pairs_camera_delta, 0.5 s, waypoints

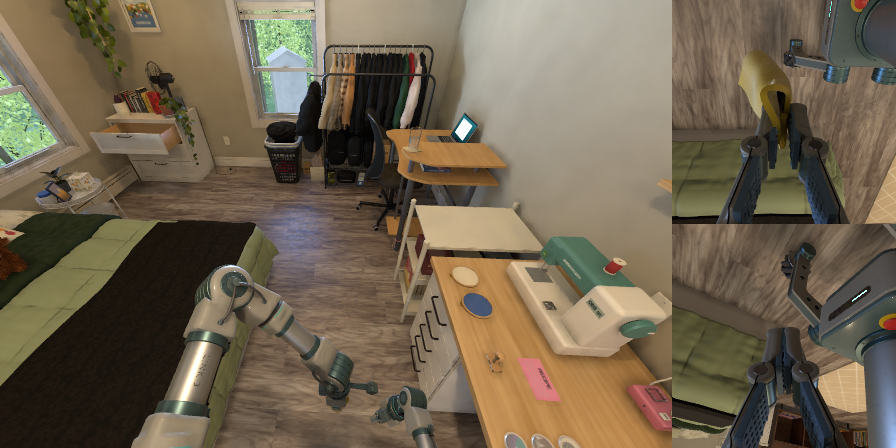R 141 702 902, -45 70 56, 42 72 -56, 0. L 3 518 729, 1 79 62, -8 62 -78, 7. Base. Head 5 40. Camera 1699, 0 -76 -65

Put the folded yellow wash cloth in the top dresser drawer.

R: position x=+0 y=+0 z=+0 rotation rx=+0.1 ry=+0.0 rz=-0.1 | L: position x=+0 y=+0 z=+0 rotation rx=+0.0 ry=-0.1 rz=-0.1 grip=-2 | base forward=+161 left=+1 turn_left=+0.1
